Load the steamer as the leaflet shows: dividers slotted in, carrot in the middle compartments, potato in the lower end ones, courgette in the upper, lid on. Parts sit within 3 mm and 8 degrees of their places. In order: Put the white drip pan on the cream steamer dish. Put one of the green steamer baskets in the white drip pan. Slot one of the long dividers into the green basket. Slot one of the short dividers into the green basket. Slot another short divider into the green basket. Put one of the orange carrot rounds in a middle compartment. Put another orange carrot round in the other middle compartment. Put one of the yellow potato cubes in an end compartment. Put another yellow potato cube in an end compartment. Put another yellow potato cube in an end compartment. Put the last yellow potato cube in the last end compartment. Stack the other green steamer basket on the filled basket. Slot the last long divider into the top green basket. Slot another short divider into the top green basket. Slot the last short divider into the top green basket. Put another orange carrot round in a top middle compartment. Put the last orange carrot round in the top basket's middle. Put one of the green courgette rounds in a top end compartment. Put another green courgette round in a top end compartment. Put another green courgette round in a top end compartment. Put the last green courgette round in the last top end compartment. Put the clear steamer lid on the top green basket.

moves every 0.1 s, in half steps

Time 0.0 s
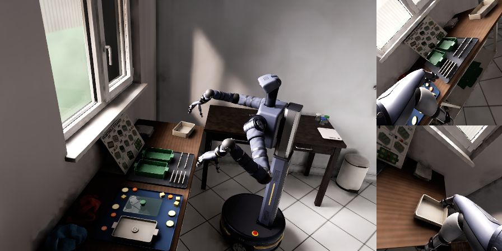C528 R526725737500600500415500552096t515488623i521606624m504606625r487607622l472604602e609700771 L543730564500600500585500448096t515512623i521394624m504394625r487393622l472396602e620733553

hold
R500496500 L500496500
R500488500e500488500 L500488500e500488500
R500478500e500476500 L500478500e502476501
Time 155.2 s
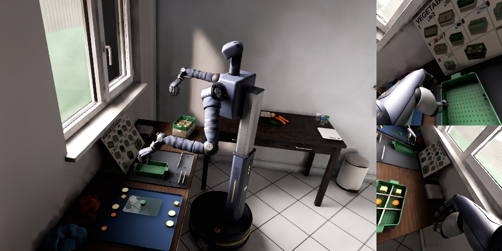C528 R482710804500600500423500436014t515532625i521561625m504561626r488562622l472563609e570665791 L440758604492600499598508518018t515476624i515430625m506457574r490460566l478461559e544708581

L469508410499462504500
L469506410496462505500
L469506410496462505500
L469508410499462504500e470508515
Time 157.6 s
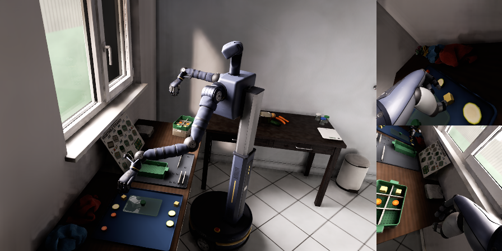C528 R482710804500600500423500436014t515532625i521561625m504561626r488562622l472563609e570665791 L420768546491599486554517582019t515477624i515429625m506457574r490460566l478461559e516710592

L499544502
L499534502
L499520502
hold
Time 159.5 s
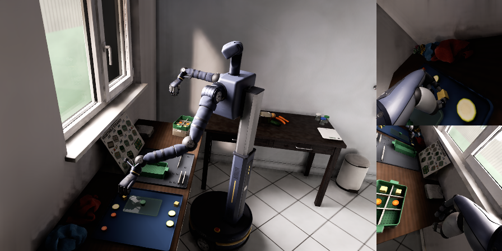C528 R482710804500600500423500436014t515532625i521561625m504561626r488562622l472563609e570665791 L420775546490598486555517582008t515470624i515437625m507457571r490460563l479460557e513710594

L504470506500502500500t502479493i504521492m500500497l500500498e522500484
L513460530499512502500t502482494i503517494m500500497r500500497l500499498e547506480
L529464564500524500500t501485496i502514496m500500497r500500497l501499498
L542472588500532500500t501487496i501512496m500500497l500499498
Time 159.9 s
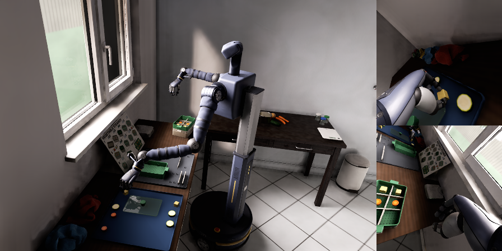C528 R482710804500600500423500436014t515532625i521561625m504561626r488562622l472563609e570665791 L423768553489598486562518576009t515471624i516437625m507456567r490460560l479460554e523712591

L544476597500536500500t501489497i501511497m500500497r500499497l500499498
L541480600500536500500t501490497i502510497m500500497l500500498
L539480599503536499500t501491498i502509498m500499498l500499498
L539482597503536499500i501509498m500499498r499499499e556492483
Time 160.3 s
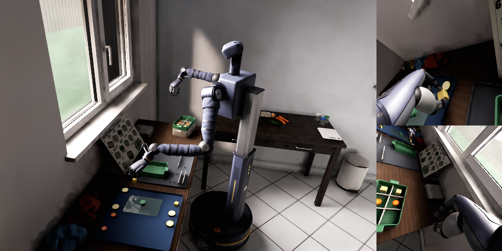C528 R482710804500600500423500436014t515532625i521561625m504561626r488562622l472563609e570665791 L431763572486598489578518560010t515471624i515437625m507456564r490459557l479459552e539714590

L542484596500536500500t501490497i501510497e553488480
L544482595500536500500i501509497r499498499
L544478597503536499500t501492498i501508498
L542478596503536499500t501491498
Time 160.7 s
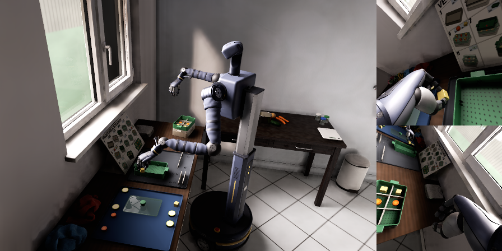C528 R482710804500600500423500436014t515532625i521561625m504561626r488562622l472563609e570665791 L441758596483598493592518534010t515471624i515437625m507455563r490457556l478458551e550711586

L542480596502536501500t501487496i502512496
L542480596502536501500t501486497i502514496e521484482
L544478595501536498500t501487497e513482479
L544476595501536498500i502513496e506484481
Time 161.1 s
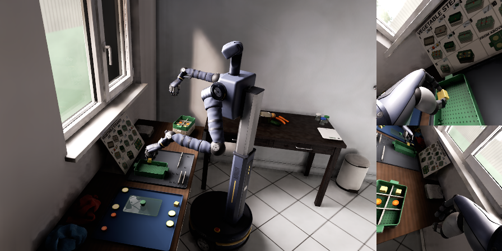C528 R482710804500600500423500436014t515532625i521561625m504561626r488562622l472563609e570665791 L451753618482598498598518508010t515471624i515437625m507455563r489457556l478458551e555708583

L542478594500536500500t501488497i502512497e501486484
L542480594500536500500t501490497i502509497
L542480596502536501500t500492498i501508498
L540482595503536499500t501494498i501506498m500500501r500500501
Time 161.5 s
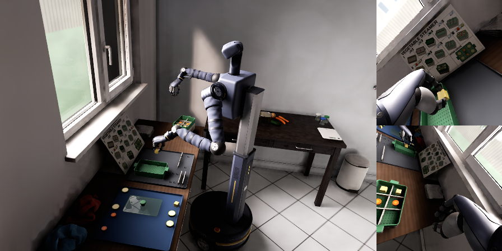C528 R482710804500600500423500436014t515532625i521561625m504561626r488562622l472563609e570665791 L460749639482598503596518481010t515471624i516437625m507455563r489457556l478458551e554706581

L539482597501536498500m500500502l501501501
L541484598500536500500
L543488599502536501500t501491498i501509498
L543492599503536499500t501485496i502514496
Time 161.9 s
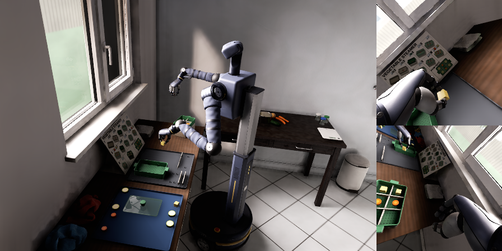C528 R482710804500600500423500436014t515532625i521561625m504561626r488562622l472563609e570665791 L469746661484598507588518455010t515471624i516436625m507456564r490457557l479459552e548708583

L542492596501536498500t502481495i503519494m500500499e448514516
L540494595500536500500t501482495i503518494r500500499l500499500
L542498596500536500500t501485496i502516495l500499499
L544498597503536499500t501487497i502513496
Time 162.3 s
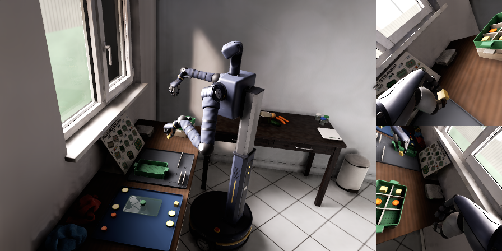C528 R482710804500600500423500436014t515532625i521561625m504561626r488562622l472563609e570665791 L479745682486598511572517433009t515470624i516437625m507456563r490457557l478458551e537713589

L541498598503536499500t501490497i501510497m500499499
L539500599501536498500t500492498i501508498
L537500599501536498500t500493498i500507498
L537500599501536498500t500494499i500506499m500501501r500500501l500501501
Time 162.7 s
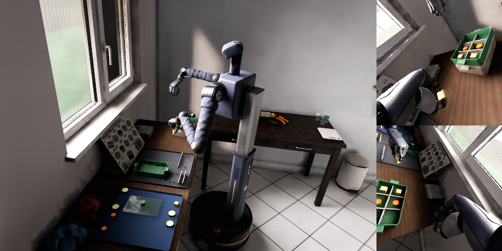C528 R482710804500600500423500436014t515532625i521561625m504561626r488562622l472563609e570665791 L486744702490599514554517418011t515471624i515437625m507455563r490457556l478458551e526718602

L542500596500536500500t501495499i501505499m500501502l501501502
L544500595502536501500m500501503r500501502
L544500597503536499500t501496499i501504499m499500503r500501502l501501502
L541500598501536498500t500497499i500503499m499500504r500501503l500501502
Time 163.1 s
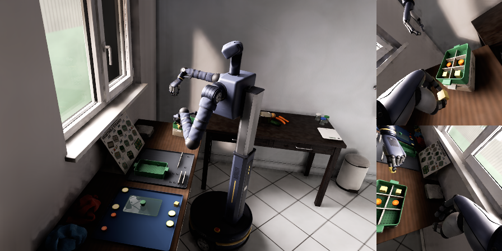C528 R482710804500600500423500436014t515532625i521561625m504561626r488562622l472563609e570665791 L497745726495599516526517405011t515471624i515436626m507456565r490458558l479459553e517721618

L539500599501536498500t500498499m500500504r500501503l500501503
L538498601503536499500i500503499r500501503
L540496602503536499500t500494499i501506499
L542496601501536498500t501489498i502510498m500500499r500499499l501500499e462476597
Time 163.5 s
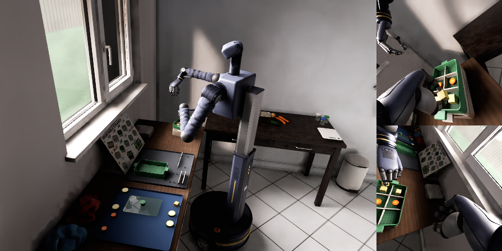C528 R482710804500600500423500436014t515532625i521561625m504561626r488562622l472563609e570665791 L505745745499599517503517402011t515472624i515436625m507456569r490459561l478460555e510719639

L542498601501536498500t501484496i502515496m500500497r500499497l501499498e457466597
L539500597502536501500t501486496i502513495
L539502593503534499500t500491498i501510497m500500497r500499497l500499498
L532504576501526498500t500493498i501507498m500500497l500499498
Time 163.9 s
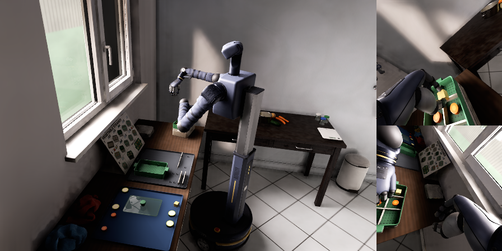C528 R482710804500600500423500436014t515532625i521561625m504561626r488562622l472563609e570665791 L514745767503599516475517405009t515471624i515437625m507456566r490458559l479459554e504711660

L520508549501516498500t500494499i501506499m500499498
L511510525503508499500m499500500
L505504510503504499500t501495499i501505499r500500501l500501501
L501500503t500496499i500504499m500501503l500501502
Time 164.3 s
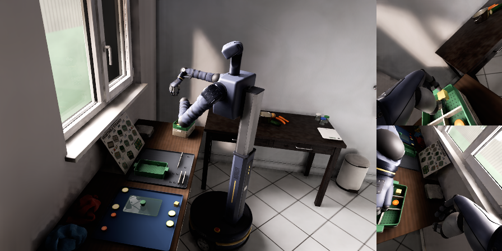C528 R482710804500600500423500436014t515532625i521561625m504561626r488562622l472563609e570665791 L518747776506599516465517408010t515471624i515436626m506456564r490458558l479458552e505708668

Lt500497499i500503499m500500503r500501502
Lt500498499m500500504r500501503l501501502
Li500503499m500500503r500501503l501501503
L498498499t500496499i500504499m500500503
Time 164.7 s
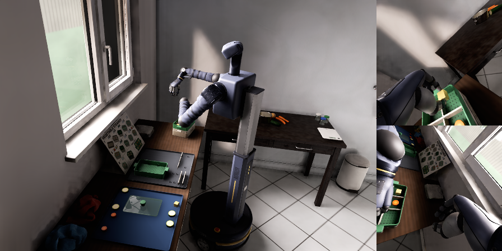C528 R482710804500600500423500436014t515532625i521561625m504561626r488562622l472563609e570665791 L518747776506598516464518408011t515472624i515436626m506456568r490459561l479460555e505708668

Lt501492498i501508498m500500501l500500501
Lt501487497i502512497m500500498r500499498l500499498
L500500500t501486496i502513496m500500497
Lt501487497m500500497r500500497
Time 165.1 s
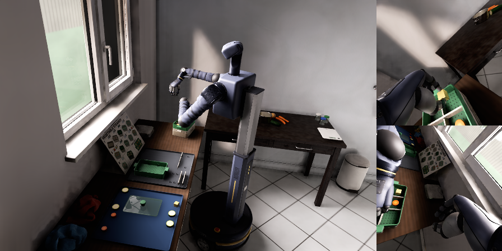C528 R482710804500600500423500436014t515532625i521561625m504561626r488562622l472563609e570665791 L518746776507598516464518408009t515471624i515437625m507456568r490458560l479460555e505708668

L502512501499498502500t501489497i502511497m500500497r500499497l500499498
L501530498499496502500m500500497
L501540496500496500500t501490498i501509498r499499497l500499498
L501538498t501491498m500499498l500499498
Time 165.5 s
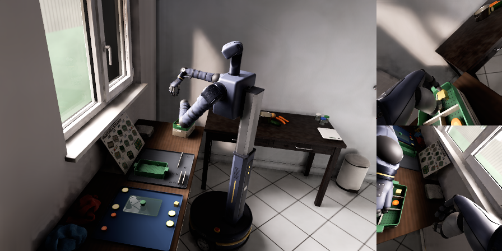C528 R482710804500600500423500436014t515532625i521561625m504561626r488562622l472563609e570665791 L518752776506599516466517407010t515471624i516437626m507456564r490457557l478459552e506710668

L500526500t501492498i501508498
L500512500t501494499i501507498m500499500
Lt501496499i501505499m500500502r500500501l501501501
Lt500497499i500504499m500501503r500501503l501501502
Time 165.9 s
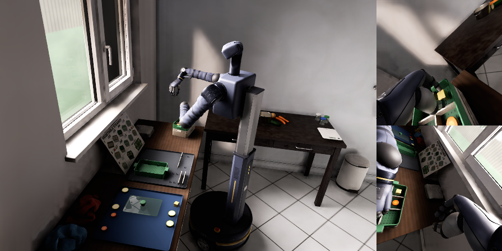C528 R482710804500600500423500436014t515532625i521561625m504561626r488562622l472563609e570665791 L518755776506599516466517407011t515471624i515436626m507455564r490457556l478458551e507710668

L501500498t500497499i500503499m500501504r500501504l501502503
Lt500497499i500502499m500501504r500501504l501501503
Li500503499m500500504r500501503l500501503
L500500500t500493498i501507498m500500502
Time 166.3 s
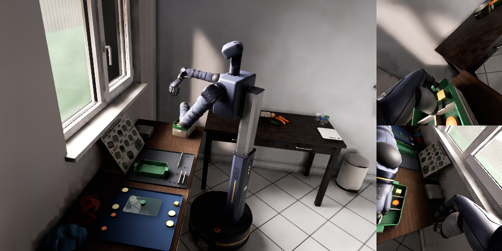C528 R482710804500600500423500436014t515532625i521561625m504561626r488562622l472563609e570665791 L518756776506599516466517407011t515472624i515436625m507457568r490459561l479460555e507710667

Lt501489497i502512497m500499499r500500499l500500499
Lt500495499i501506499m500500499l500500499
Lt500501500i500499500r500500499
Lt500502500i500498500
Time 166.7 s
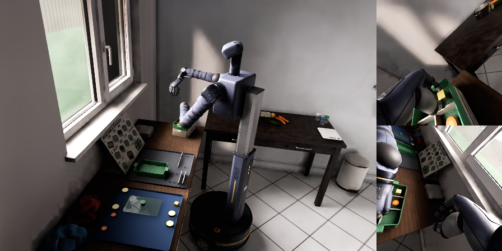C528 R482710804500600500423500436014t515532625i521561625m504561626r488562622l472563609e570665791 L518756776506599516466517407010t515471624i515436626m507456568r490459560l478460555e507710668

Lt500503500i500496500r500500501
Lt500504500i500496500
Li499496500m500500501l501500501
Lt500502500m500500502r500500502l501500502
